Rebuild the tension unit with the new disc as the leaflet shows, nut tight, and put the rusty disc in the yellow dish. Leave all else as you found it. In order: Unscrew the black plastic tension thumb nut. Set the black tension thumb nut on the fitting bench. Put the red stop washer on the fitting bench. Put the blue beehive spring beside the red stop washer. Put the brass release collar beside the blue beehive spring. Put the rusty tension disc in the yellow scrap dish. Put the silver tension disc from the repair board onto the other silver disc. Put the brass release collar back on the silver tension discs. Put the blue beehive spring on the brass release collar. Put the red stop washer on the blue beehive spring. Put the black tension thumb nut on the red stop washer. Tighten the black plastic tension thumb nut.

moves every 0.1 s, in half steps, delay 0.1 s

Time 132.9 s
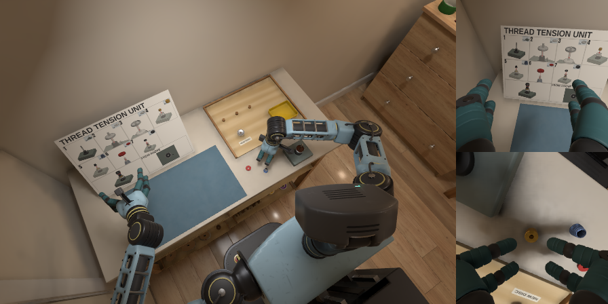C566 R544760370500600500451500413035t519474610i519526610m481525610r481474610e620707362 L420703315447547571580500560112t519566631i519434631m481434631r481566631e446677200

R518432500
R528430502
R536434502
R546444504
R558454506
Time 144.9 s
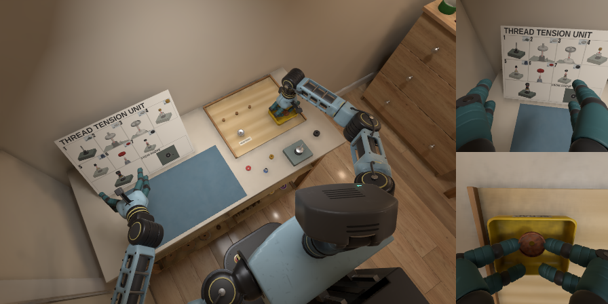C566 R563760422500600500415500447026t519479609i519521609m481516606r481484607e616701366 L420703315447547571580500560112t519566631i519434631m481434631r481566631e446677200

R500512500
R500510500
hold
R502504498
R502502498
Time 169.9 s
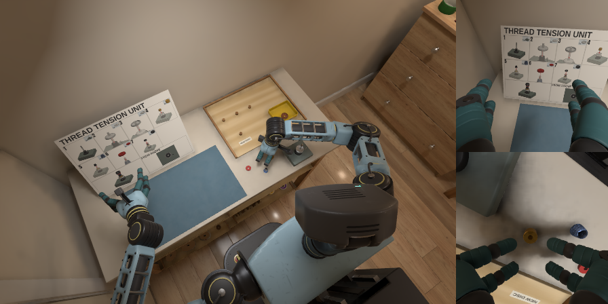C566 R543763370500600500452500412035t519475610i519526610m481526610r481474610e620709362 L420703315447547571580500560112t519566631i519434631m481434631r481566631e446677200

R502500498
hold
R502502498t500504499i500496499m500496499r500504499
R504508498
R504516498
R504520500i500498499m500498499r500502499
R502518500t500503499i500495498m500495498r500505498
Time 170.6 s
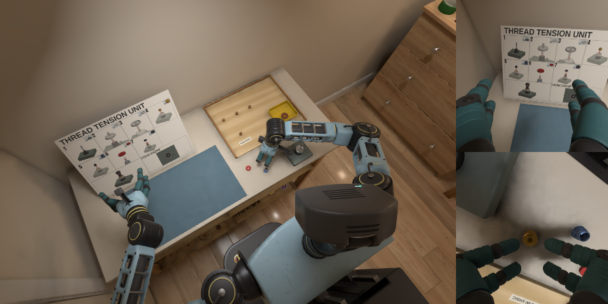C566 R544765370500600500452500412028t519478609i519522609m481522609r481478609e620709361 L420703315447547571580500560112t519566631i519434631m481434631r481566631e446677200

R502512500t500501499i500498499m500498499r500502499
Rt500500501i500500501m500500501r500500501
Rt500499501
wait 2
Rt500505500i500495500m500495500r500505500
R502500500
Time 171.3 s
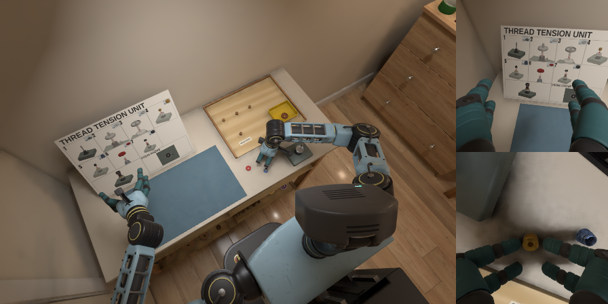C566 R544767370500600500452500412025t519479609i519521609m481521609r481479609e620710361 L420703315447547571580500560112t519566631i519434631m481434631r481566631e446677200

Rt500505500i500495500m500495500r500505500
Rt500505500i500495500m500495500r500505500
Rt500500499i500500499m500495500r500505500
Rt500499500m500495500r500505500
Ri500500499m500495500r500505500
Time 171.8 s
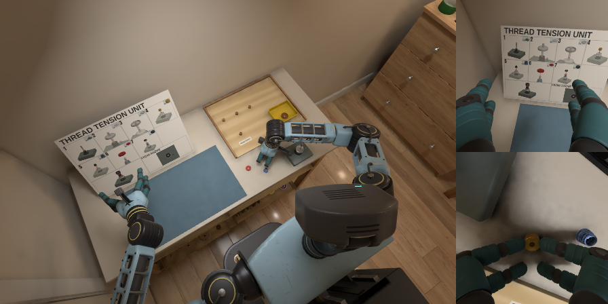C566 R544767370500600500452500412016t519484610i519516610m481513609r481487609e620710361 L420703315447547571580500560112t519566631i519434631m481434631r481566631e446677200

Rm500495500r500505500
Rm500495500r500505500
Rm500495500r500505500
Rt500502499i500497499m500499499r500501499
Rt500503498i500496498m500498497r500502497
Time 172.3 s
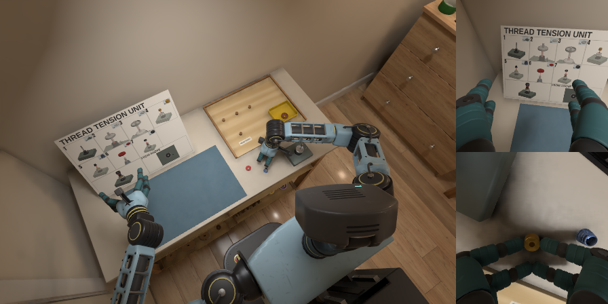C566 R544767370500600500452500412017t519483609i519517609m481507610r481493610e620710361 L420703315447547571580500560112t519566631i519434631m481434631r481566631e446677200

Rt500503498
R502498500t500504498i500495498m500497497r500503497
Rt500503499
hold
hold
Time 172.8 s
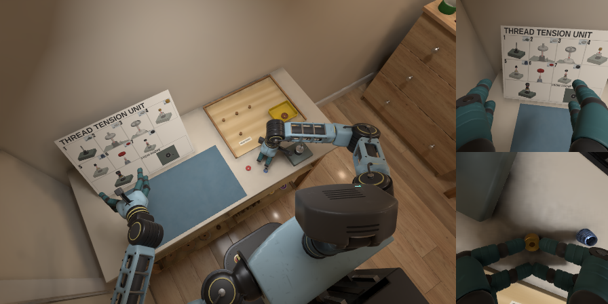C566 R544767370500600500452500412015t519485609i519516609m481506608r481494608e620710361 L420703315447547571580500560112t519566631i519434631m481434631r481566631e446677200

hold
R502496500
R502494498
R502488498
R502484498
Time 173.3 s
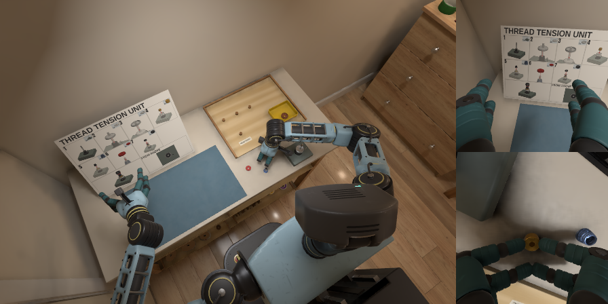C566 R544766370500600500452500412015t519485609i519516609m481506608r481494608e620710361 L420703315447547571580500560112t519566631i519434631m481434631r481566631e446677200

R502482500
R502484500
R500488500
hold
hold
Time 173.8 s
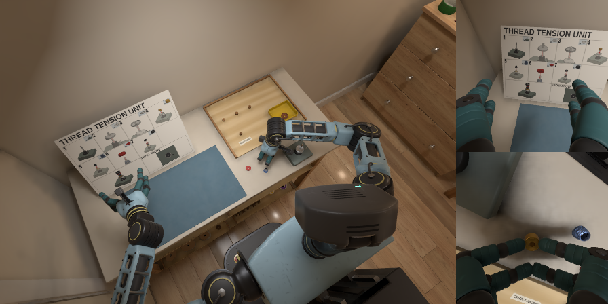C566 R544763370500600500452500412014t519485609i519516609m481506608r481494608e620709362 L420703315447547571580500560112t519566631i519434631m481434631r481566631e446677200

hold
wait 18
Ri500495496
hold
hold
R502494500
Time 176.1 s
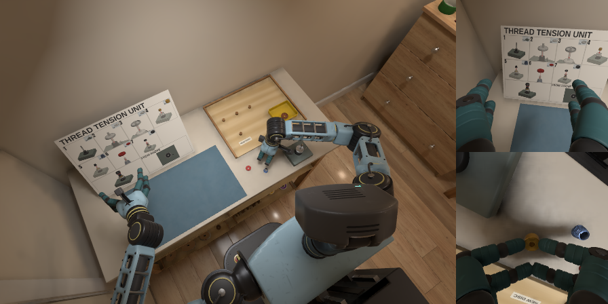C566 R544763370500600500452500412014t519485609i519515608m481506608r481494608e620709362 L420703315447547571580500560112t519566631i519434631m481434631r481566631e446677200

R502488500
R504480500
R506474500
R506468502
R508464502
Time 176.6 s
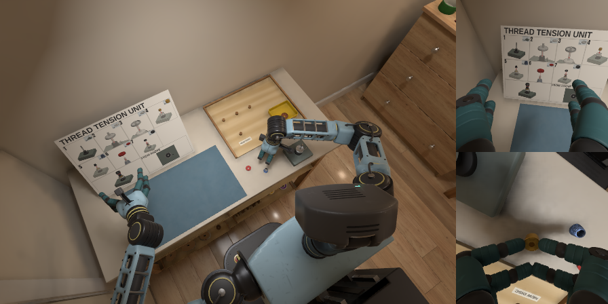C566 R544760370500600500452500412014t519485609i519515608m481506608r481494608e620708362 L420703315447547571580500560112t519566631i519434631m481434631r481566631e446677200

R510458500
R514452500
R520446500
R524442500
R530442500
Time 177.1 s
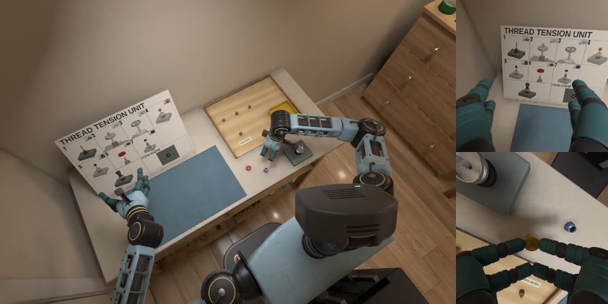C566 R546752371500600500452500412014t519485609i519515608m481506608r481494608e622705363 L420703315447547571580500560112t519566631i519434631m481434631r481566631e446677200

R534444502
R538452504
R542462508
R548470508i500496498
R552476508
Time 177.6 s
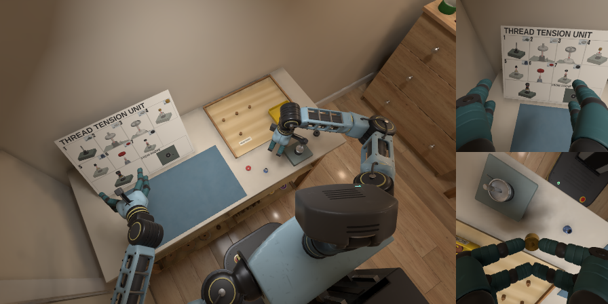C566 R553742372499600500452500412014t519485609i519515608m481506608r481494608e628700363 L420703315447547571580500560112t519566631i519434631m481434631r481566631e446677200

R558480508
R560482508
R562486510
R558488508
R552492508t500502499r500503498
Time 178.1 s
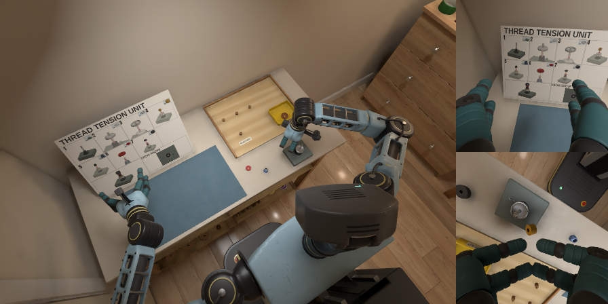C566 R564739374499600500452500412009t519487608i519512607m481506608r481494608e637695359 L420703315447547571580500560112t519566631i519434631m481434631r481566631e446677200

R546498504i500499500m500497498
R492500498500500500500t500504501i500498502m500498501r500502501
Ri500498503
Rt500504501i500497502
Rt500504501i500496501
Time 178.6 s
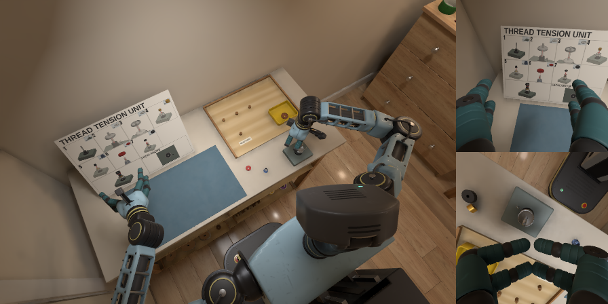C566 R567738374499600500452500412003t519491609i519510608m481506610r481493610e641692357 L421703315447547571580500560112t519566631i519434631m481434631r481566631e446677200

Rt500505500i500495500
Rt500500499i500499500
Rt500502499i500497498m500494497r500506497
Rt500502498i500496497m500493496r500507496
Rm500494496
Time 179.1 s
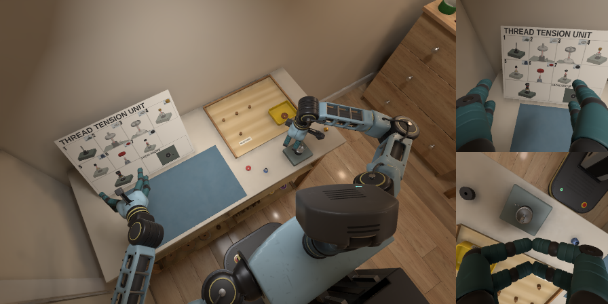C566 R566738374499600500452500412000t519494609i519507609m481506610r481494610e640693358 L421703315447547571580500560112t519566631i519434631m481434631r481566631e446677200

Rr500506496
hold
hold
hold
hold
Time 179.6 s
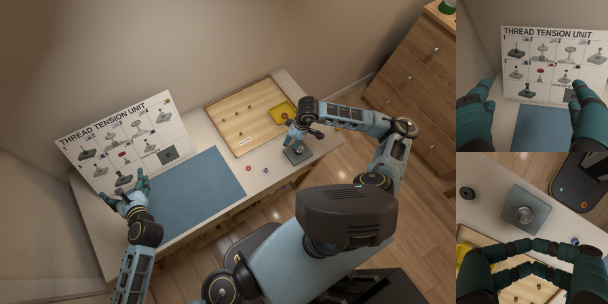C566 R566738374499600500452500412000t519494609i519506609m481506610r481494610e640693358 L420703315447547571580500560112t519566631i519434631m481434631r481566631e446677200

hold
hold
hold
hold
hold
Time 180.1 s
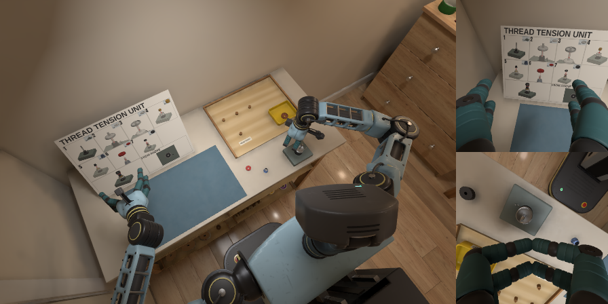C566 R566738374499600500452500412000t519494609i519506609m481506610r481494610e640693358 L420703315447547571580500560112t519566631i519434631m481434631r481566631e446677200

hold
hold
hold
hold
hold
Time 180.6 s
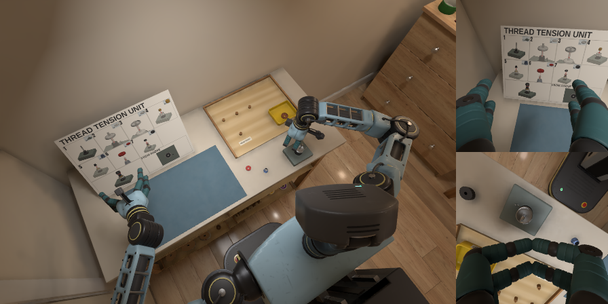C566 R566738374499600500452500412000t519494609i519506609m481506610r481494610e640693358 L420703315447547571580500560112t519566631i519434631m481434631r481566631e446677200

hold
hold
hold
hold
hold
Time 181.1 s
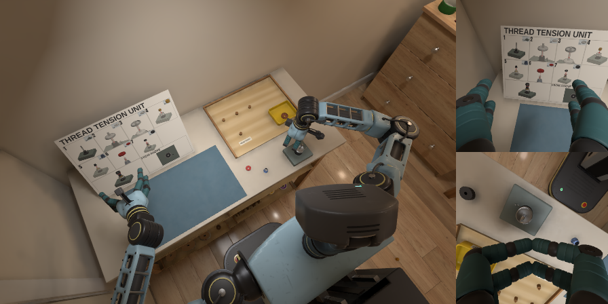C566 R566738374499600500452500412000t519494609i519506609m481506610r481494610e640693358 L420703315447547571580500560112t519566631i519434631m481434631r481566631e446677200

hold
hold
hold
hold
hold
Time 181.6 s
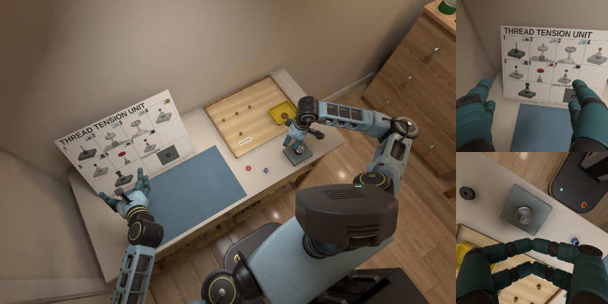C566 R566738374499600500452500412000t519494609i519506609m481506610r481494610e640693358 L420703315447547571580500560112t519566631i519434631m481434631r481566631e446677200

hold
hold
hold
hold
hold
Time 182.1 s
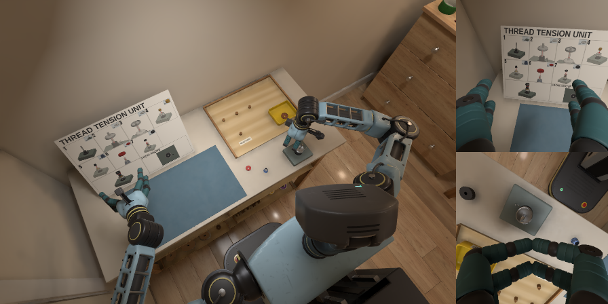C566 R566738374499600500452500412000t519494609i519506609m481506610r481494610e640693358 L420703315447547571580500560112t519566631i519434631m481434631r481566631e446677200

hold
hold
hold
hold
hold
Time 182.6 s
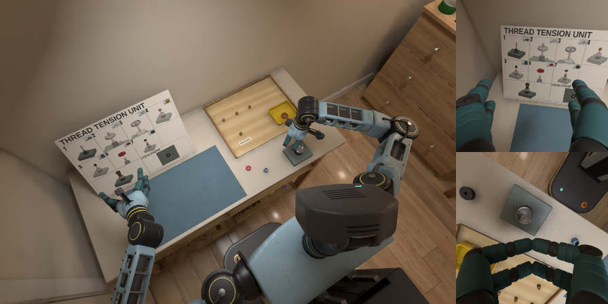C566 R566738374499600500452500412000t519494609i519506609m481506610r481494610e640693358 L420703315447547571580500560112t519566631i519434631m481434631r481566631e446677200

hold
hold
hold
hold
hold
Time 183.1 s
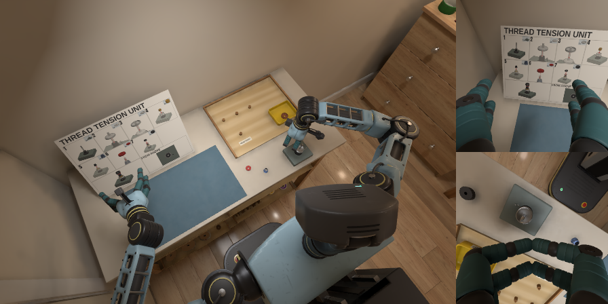C566 R566738374499600500452500412000t519494609i519506609m481506610r481494610e640693358 L420703315447547571580500560112t519566631i519434631m481434631r481566631e446677200

hold
hold
hold
hold
hold
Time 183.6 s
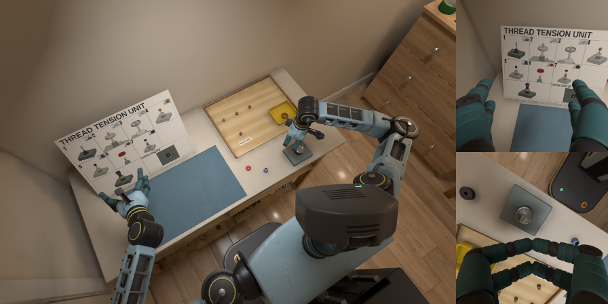C566 R566738374499600500452500412000t519494609i519506609m481506610r481494610e640693358 L420703315447547571580500560112t519566631i519434631m481434631r481566631e446677200

hold
hold
hold
hold
hold
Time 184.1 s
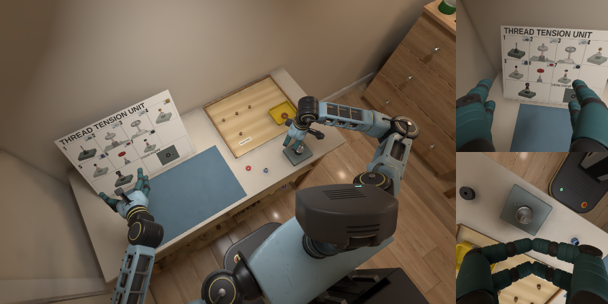C566 R566738374499600500452500412000t519494609i519506609m481506610r481494610e640693358 L420703315447547571580500560112t519566631i519434631m481434631r481566631e446677200

hold
hold
hold
hold
hold
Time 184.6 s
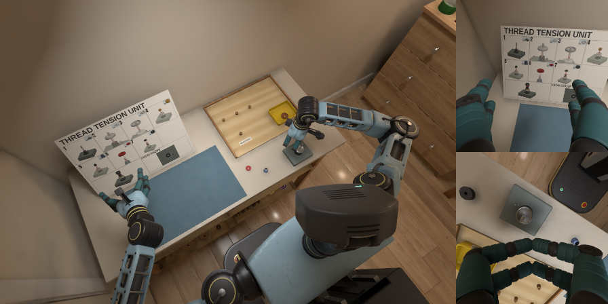C566 R566738374499600500452500412000t519494609i519506609m481506610r481494610e640693358 L420703315447547571580500560112t519566631i519434631m481434631r481566631e446677200

hold
hold
hold
hold
hold
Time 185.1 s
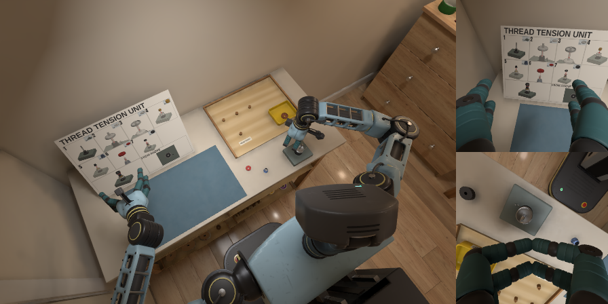C566 R566738374499600500452500412000t519494609i519506609m481506610r481494610e640693358 L420703315447547571580500560112t519566631i519434631m481434631r481566631e446677200

hold
hold
hold
hold
hold
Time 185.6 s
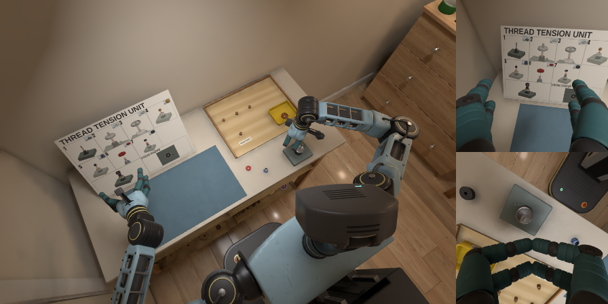C566 R566738374499600500452500412000t519494609i519506609m481506610r481494610e640693358 L420703315447547571580500560112t519566631i519434631m481434631r481566631e446677200

hold
hold
hold
hold
hold
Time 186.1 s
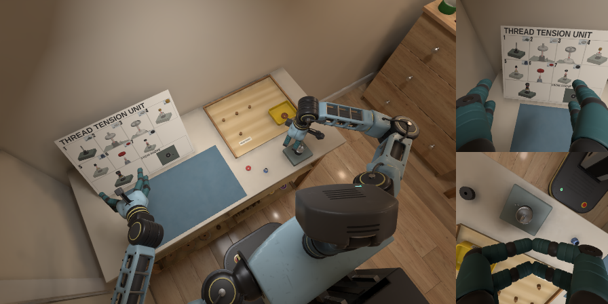C566 R566738374499600500452500412000t519494609i519506609m481506610r481494610e640693358 L420703315447547571580500560112t519566631i519434631m481434631r481566631e446677200

hold
hold
hold
hold
hold
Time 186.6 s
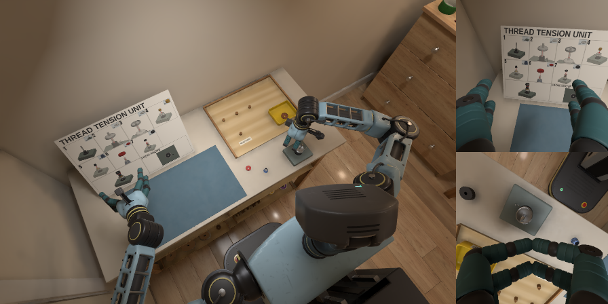C566 R566738374499600500452500412000t519494609i519506609m481506610r481494610e640693358 L420703315447547571580500560112t519566631i519434631m481434631r481566631e446677200

hold
hold
hold
hold
hold
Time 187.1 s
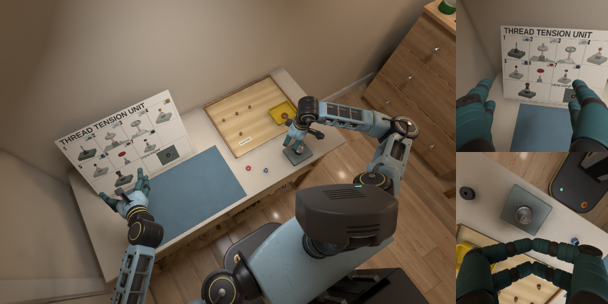C566 R566738374499600500452500412000t519494609i519506609m481506610r481494610e640693358 L420703315447547571580500560112t519566631i519434631m481434631r481566631e446677200

hold
hold
hold
hold
hold
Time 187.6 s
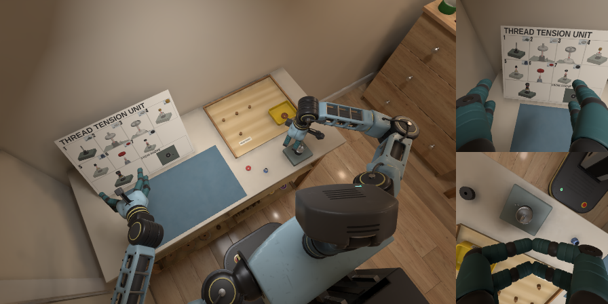C566 R566738374499600500452500412000t519494609i519506609m481506610r481494610e640693358 L420703315447547571580500560112t519566631i519434631m481434631r481566631e446677200

hold
hold
hold
hold
hold
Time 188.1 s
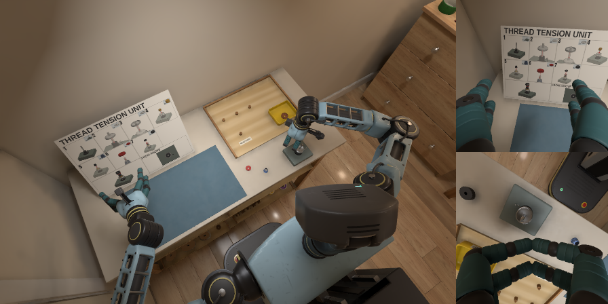C566 R566738374499600500452500412000t519494609i519506609m481506610r481494610e640693358 L420703315447547571580500560112t519566631i519434631m481434631r481566631e446677200

hold
hold
hold
hold
hold
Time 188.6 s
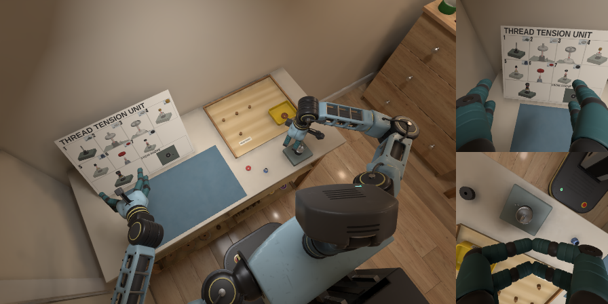C566 R566738374499600500452500412000t519494609i519506609m481506610r481494610e640693358 L420703315447547571580500560112t519566631i519434631m481434631r481566631e446677200

hold
hold
hold
hold
hold
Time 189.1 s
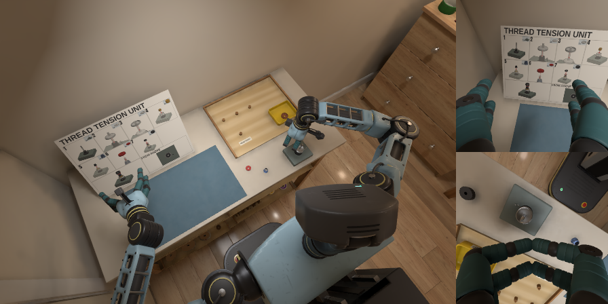C566 R566738374499600500452500412000t519494609i519506609m481506610r481494610e640693358 L420703315447547571580500560112t519566631i519434631m481434631r481566631e446677200

hold
hold
hold
hold
hold
